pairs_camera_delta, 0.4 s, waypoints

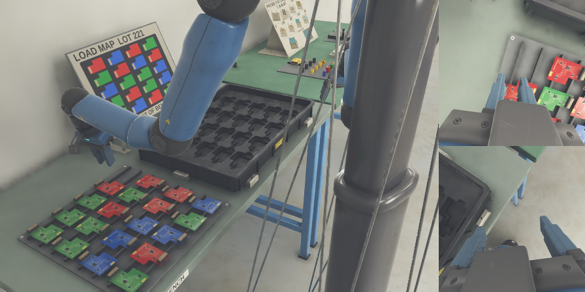R 419 -178 1463, -4 56 83, 98 -14 14, 94. L -340 41 1229, 16 70 69, 90 19 -40, 25. Base. Camera 729, -4 -86 -51

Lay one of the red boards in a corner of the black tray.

R: position x=+0 y=+0 z=+0 | L: position x=-23 y=+41 z=-9 rotation rx=+0.4 ry=+7.6 rz=+4.6 | base forward=+0 left=+0 turn_left=+0.0
